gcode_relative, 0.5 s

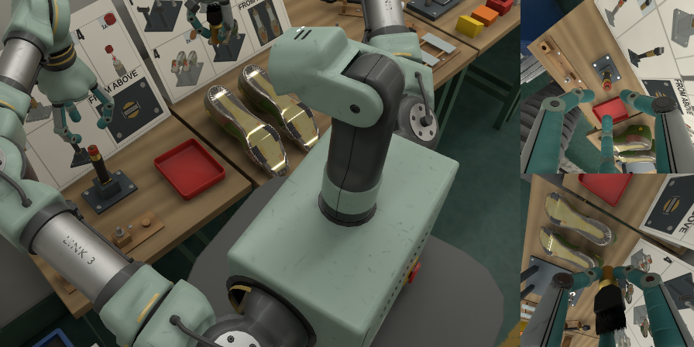R 495 -345 240, 0 0 -100, 96 -28 1, 21, tips 0 -16 147, 15 9 146, -18 10 147. L 555 -16 209, 0 0 -100, 97 -23 0, 43, tips 0 30 146, 25 -15 147, -26 -15 147. Base. Camera -93 349 895, 36 -51 -78, -83 -56 -1

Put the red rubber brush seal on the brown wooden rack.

T1 G91 G1 X0.0 Y0.0 Z0.0 A0.0 B0.0 C0.0 S5.9
T2 G91 G1 X0.6 Y1.1 Z-34.7 A0.0 B0.0 C0.0 S15.3
T2 M100 (thumb) 0.0 -4.2 -0.1
T2 M100 (index) -5.8 4.5 -0.9
T2 M100 (middle) 5.5 4.6 -0.8
